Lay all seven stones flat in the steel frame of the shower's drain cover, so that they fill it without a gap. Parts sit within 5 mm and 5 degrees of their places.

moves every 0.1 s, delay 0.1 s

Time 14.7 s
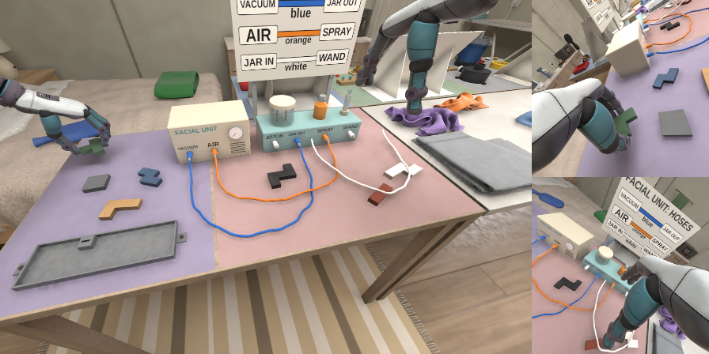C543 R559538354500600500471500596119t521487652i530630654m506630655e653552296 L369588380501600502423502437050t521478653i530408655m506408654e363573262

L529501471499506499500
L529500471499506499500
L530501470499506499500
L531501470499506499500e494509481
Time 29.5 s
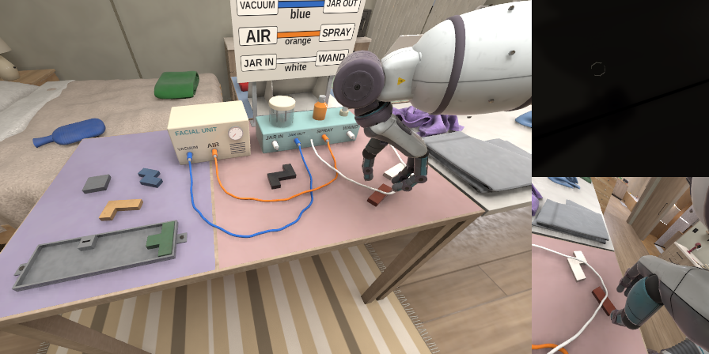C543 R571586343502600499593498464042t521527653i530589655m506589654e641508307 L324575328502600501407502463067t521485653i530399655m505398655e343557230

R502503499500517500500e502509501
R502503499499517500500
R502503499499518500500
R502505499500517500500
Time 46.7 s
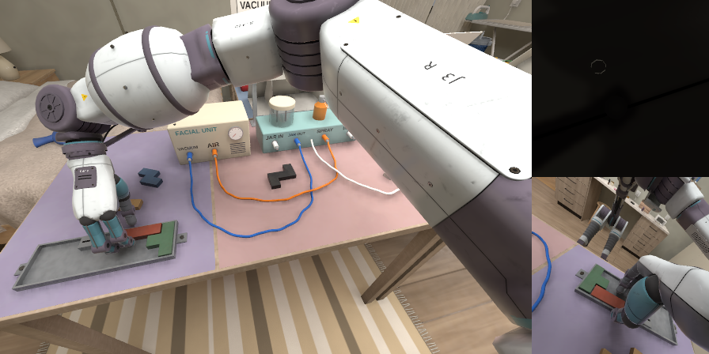C543 R424599314501600498523498403038t522529653i530587655m506587655e518513337 L324574328502600501407502463067t521485653i530399655m505398655e342557230

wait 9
R500501500
R500502501
R500502502
R499502502
R499502502
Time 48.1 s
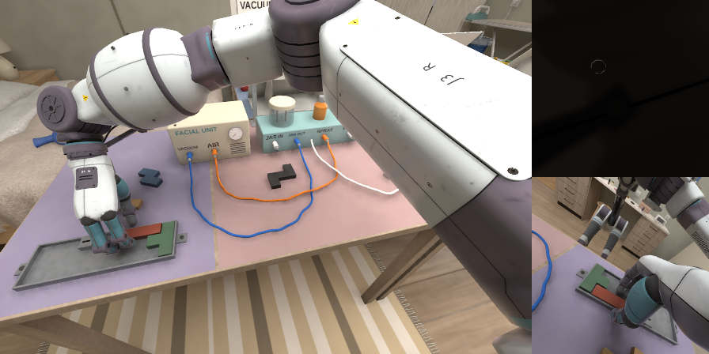C542 R424599315501600498523498403038t522529653i530587655m506587655e518513337 L324574328502600501407502463067t521485653i530399655m505398655e342557230

R499502502
R499502502
R499501503
R500501503
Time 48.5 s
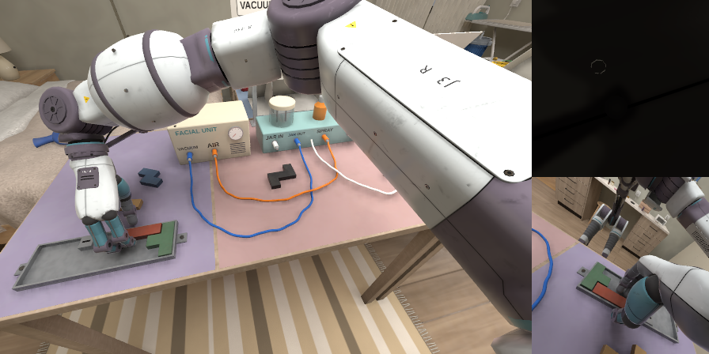C543 R424600316501600498523498403038t522529653i530587655m506587655e517514337 L324574328502600501407502463067t521485653i530399655m505398655e342557230

R500500503
R501500503
R502500502
R502500501
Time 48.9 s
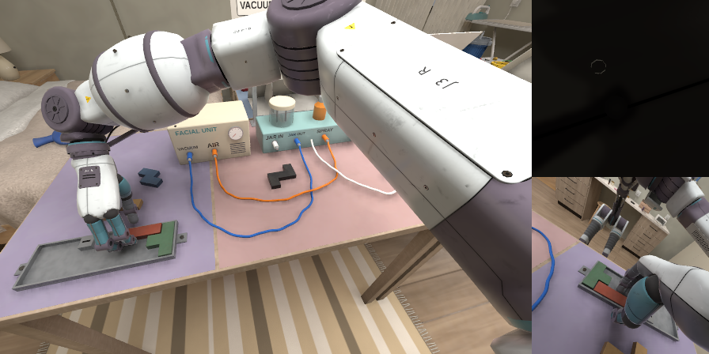C542 R424601317501600498523498403038t522529653i530588655m506588655e517514337 L324574328502600501407502463067t521485653i530399655m505398655e342557230

R502500501i500499499m499499499
Ri500498499
R501500500
hold
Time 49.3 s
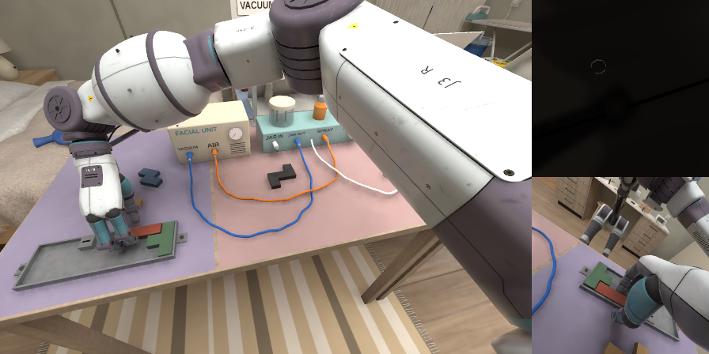C542 R424601317501600498523498403039t522529653i530588654m505588654e518514338 L324574328502600501407502463067t521485653i530399655m505398655e342557230

Rm500498500
Rm501498500
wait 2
Ri500498500
hold
R501500501
R502500501
R502500501i500499500
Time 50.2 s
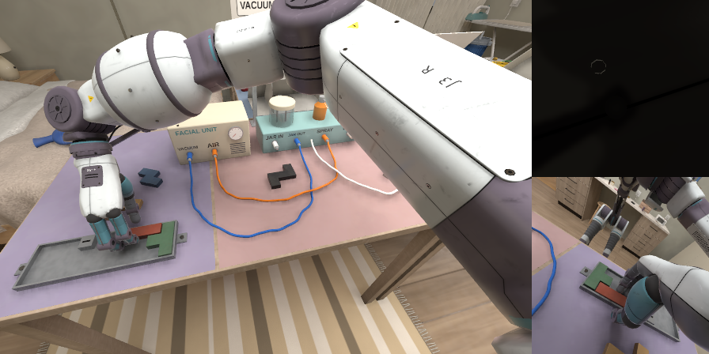C542 R425600317501600498523498403038t522529653i530587654m506587654e518514338 L324574328502600501407502463067t521485653i530399655m505398655e343557230

R502501501
hold
hold
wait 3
R501497500t500499500i500499500m500499499
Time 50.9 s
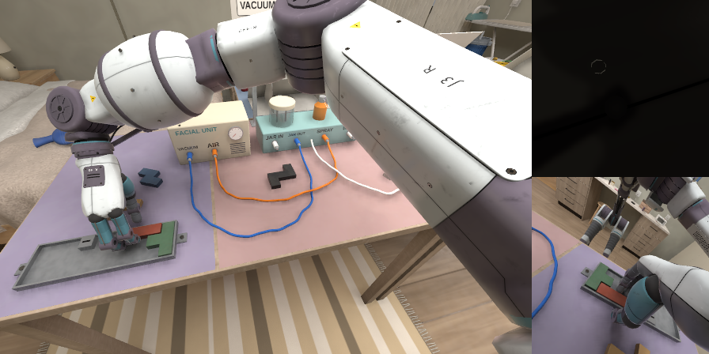C542 R425601317501600498523498403038t522529653i530587655m506587654e519514338 L324574328502600501407502463067t521485653i530399655m505398655e342557230

R501493499
R501484499e502488498 Le500500499
R501478499500499500500i500501500m500501501
R508476503500494500500
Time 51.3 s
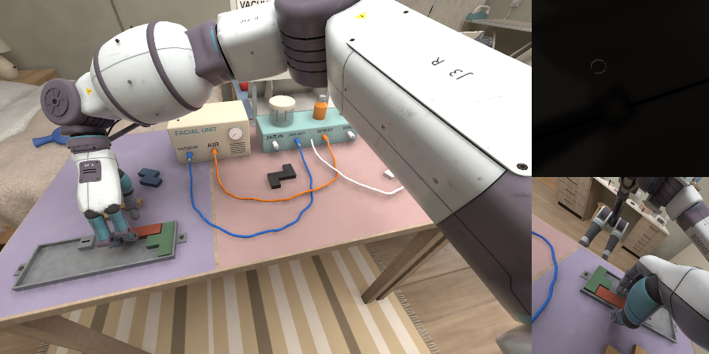C543 R426596317501600498523498403038t521528653i530586655m506586654e520511337 L324574328502600501407502463067t521485653i530399655m505398655e342556229

R516480507500489500500
R522488510499485500500m500501500
R524496510499483500500
R526500510500482499500
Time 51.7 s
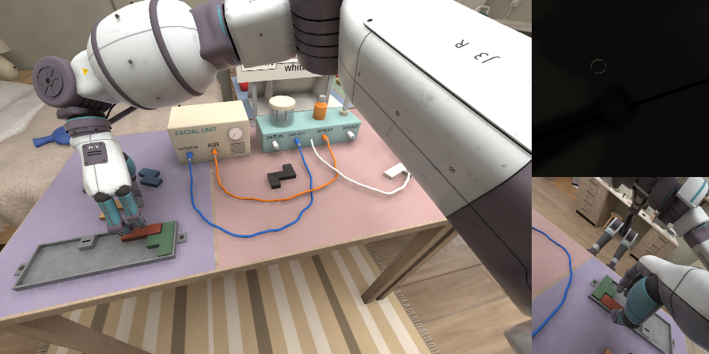C542 R433589320500600497539498408039t521528653i530587655m506588655e523507338 L324574328502600501407503463067t521485653i530399655m505398655e342556230

R527501511501481499500
R528500512501481499500e510494501
R529500512500481499500
R529499512500481499500
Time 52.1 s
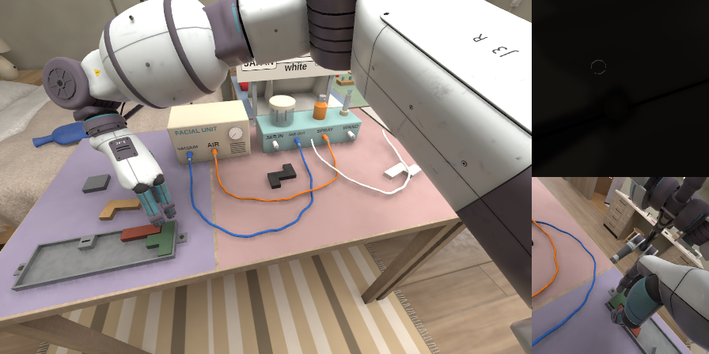C542 R444588324501600498562498422040t521528653i530587655m506588654e528505339 L324574328502600501407503463067t521485653i530399655m505398655e342556229

R528500512500481499500
R527500512500481499500e513493501
R527500513501482499500
R527499513501482499500
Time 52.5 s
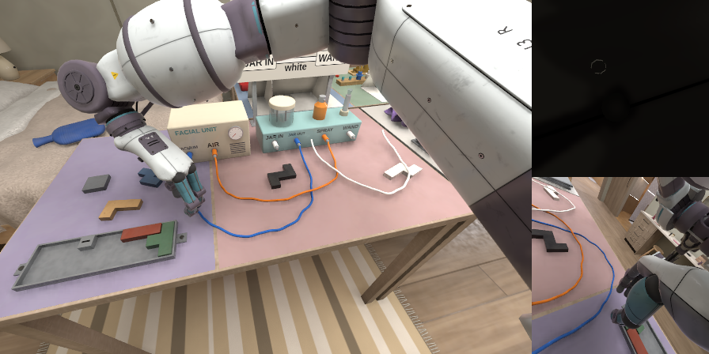C543 R456589330501600498581498442040t521528653i530587655m506588654e534505340 L324575328502600501407503463067t521485653i530399655m505398655e342557229

R527500513500481499500
R527499512500481499500e516487498
R527499511501481499500e515475494
R528499510501481499500e517477494
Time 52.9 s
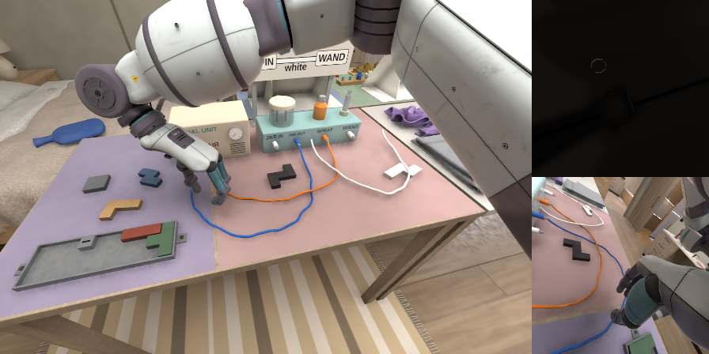C543 R466589335502600498593498462040t521528653i530587655m506588654e542501340 L324575328502600501407502463067t521485653i530399655m505398655e342556229

R528498510500482500500
R529500511500482500500
R530499513500482500500
R531501511501481499500e528492498
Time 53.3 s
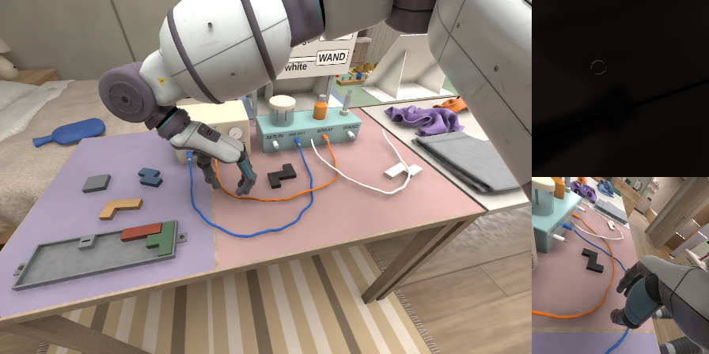C542 R478588339502600499599498488040t521528653i530587655m506588654e551494339 L324574328502600501407503463067t521485653i530399655m505398655e342556230

R531501508501481499500
R530500507501482500500
R531501507500482500500
R531502508500482499500
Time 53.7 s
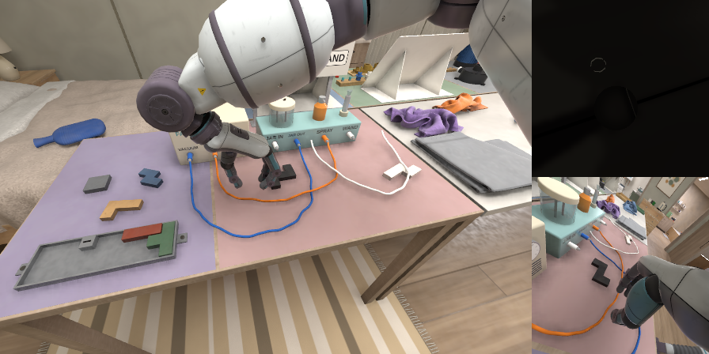C542 R492589344502600500598498519040t521528653i530587655m506588654e565493338 L324575328502600501407503463067t521485653i530399655m505398655e343557230

R531503506500482499500e535495492
R532502506501482500500
R532500506501482500500e546505492
R532499508500482500500
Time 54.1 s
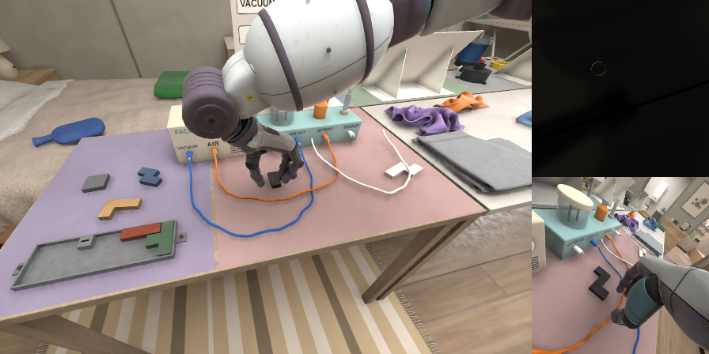C543 R506588346502600501589498545040t521528653i530587655m506588654e581490335 L324574328503600501407503463067t521485653i530399655m505398655e343556229

R533501508500481500500
R533502508500481500500
R533500509501482500500e553512481
R533500509501482500500e556521479
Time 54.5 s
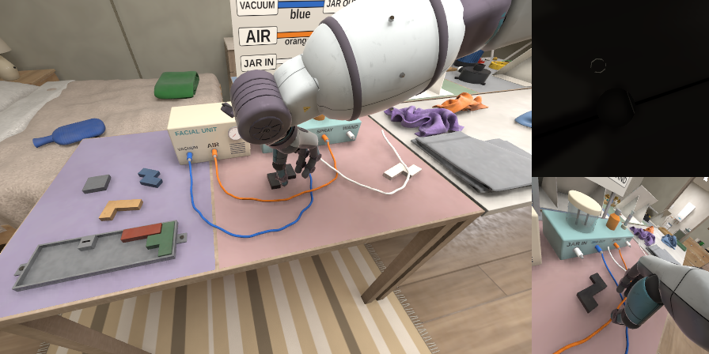C543 R519590350502600501574498567040t521528653i530587655m506588654e601494330 L324575328502600501407503463067t521485653i530399655m505398655e342557230

R533501509500482500500e559530477
R533501509500482501500e559532472
R533500508501482501500e559534467
R533501507501482500500e556535463
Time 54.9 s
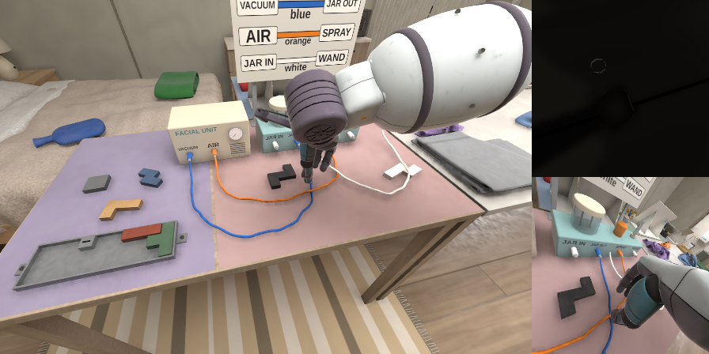C543 R533590354501600501553498585040t521528653i530587655m506588654e625505320 L324575328502600501407503463067t521485653i530399655m505398655e342557229

R533501507500482500500e553537459
R532502507500482501500
R532502508501482501500
R532502508501481501500e541530451
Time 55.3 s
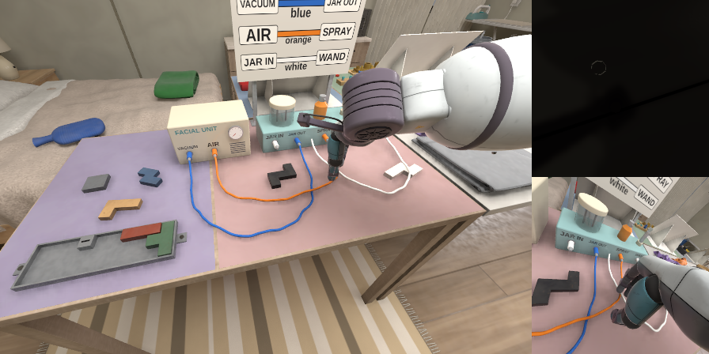C543 R546589357501600502529498596040t521528653i530587655m506588654e647519303 L324574328502600501407503463067t521485653i530399655m505398655e342556229

R532501509500481501500
R532501509500482501500
R532501508500482501500
R534502507500482501500
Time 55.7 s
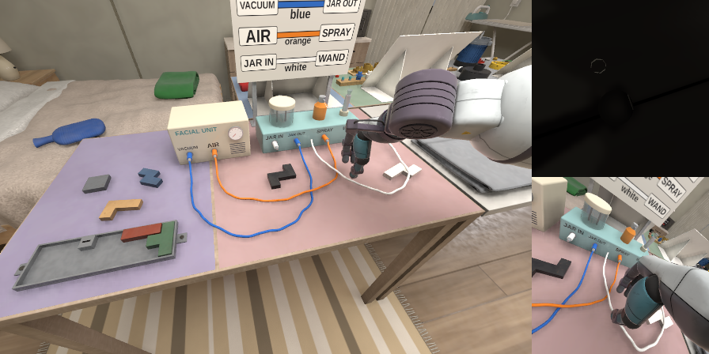C542 R558590360501600502505498600040t521528653i530587655m506588654e662530284 L324574328502600501407503463067t521485653i530399655m505398655e342557230

R537503508500482501500
R540503508500482501500
R542503508500482501500
R542503507500481501500e510517463
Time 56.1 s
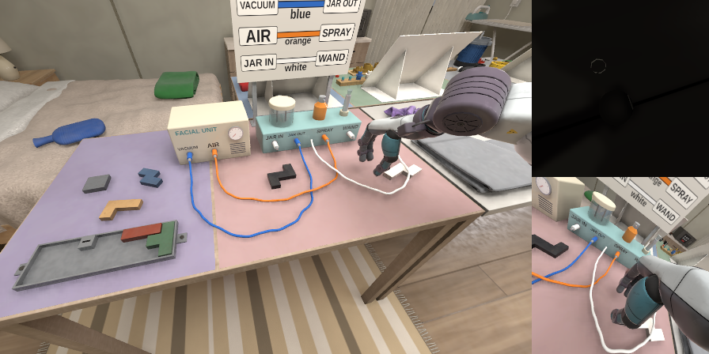C542 R575591364500600502475498597040t521528653i530587655m506588654e670537265 L324574328502600501407503463067t521485653i530399655m505398655e342556230

R539503506500482501500
R529504505500485501500
R518506503500488500500
R509506501500492500500
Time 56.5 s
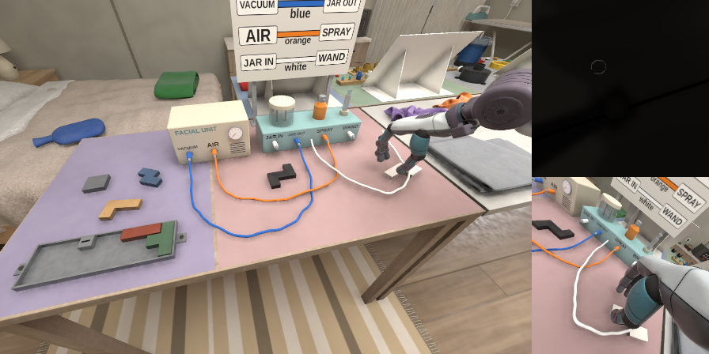C542 R590593366499600502453498588040t521528653i530587655m506588654e673542253 L324574328502600501407502463067t521485653i530399655m505398655e342556230

R505504500500495500500
hold
hold
hold
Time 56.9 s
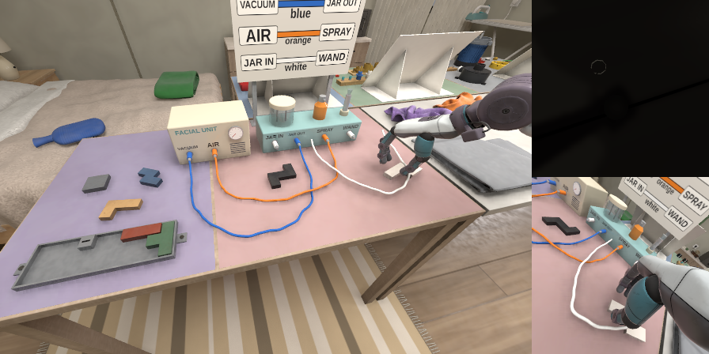C542 R592594366499600502447498585040t521528653i530587655m506588654e674543251 L324574328502600501407502463067t521485653i530399655m505398655e342556230

R500501501
hold
R501503502
R501505503
R501508503
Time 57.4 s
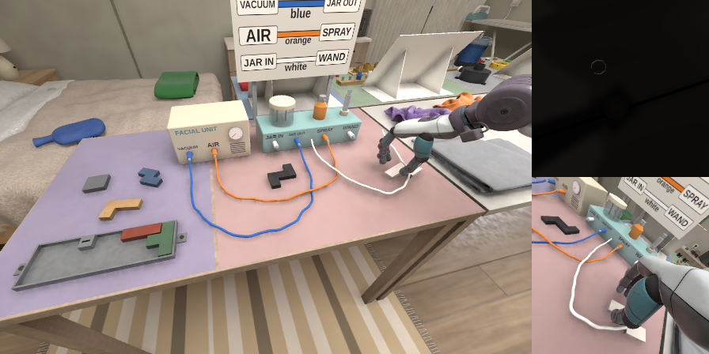C542 R592595367499600502447498585040t521528653i530587655m506588654e674543252 L324574328502600501407502463067t521485653i530399655m505398655e342556230

R500510502
R500510501
R500510501
R501508500
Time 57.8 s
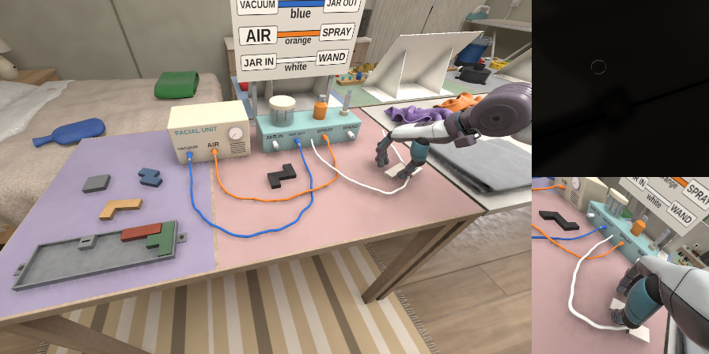C543 R592599367499600502447498585040t521528653i530587655m506588654e674542252 L324574328502600501407502463067t521485653i530399655m505398655e342556229

R500507500
R500504500
R500502500
R500501500
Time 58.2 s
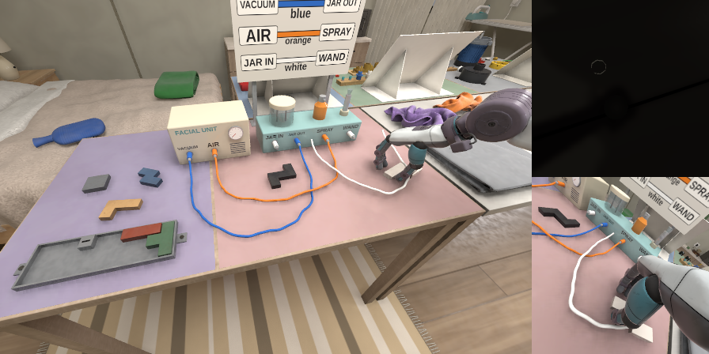C542 R592601368499600502447498585040t521528653i530587655m506588654e674542252 L324574328502600501407502463067t521485653i530399655m505398655e342556230

hold
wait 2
Rt500504500i500496500m500496500
R501500499t500507500i500493500m500493500
R501500498t500510500i500490500m500490500
